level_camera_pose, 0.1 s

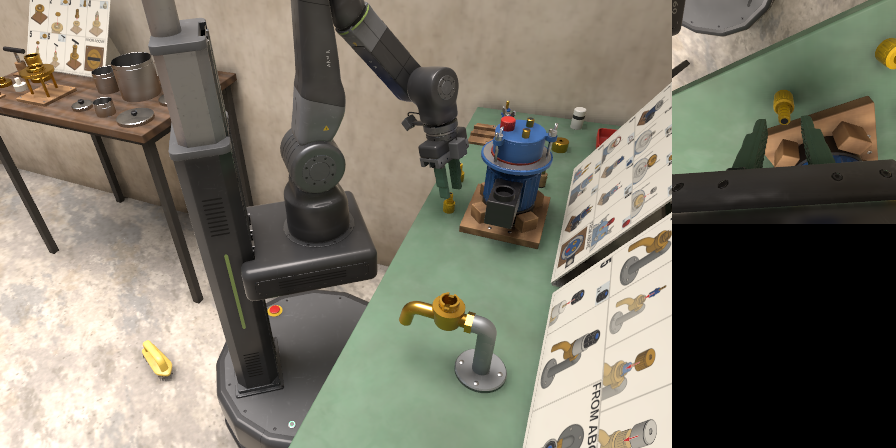R 211 638 927, 19 97 -18, 68 0 73, 35. Base. Camera 1459, -4 61 79, 100 6 0
R553659482519597482568500573035 B500500500

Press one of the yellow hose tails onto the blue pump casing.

R553663482519597482568500573035
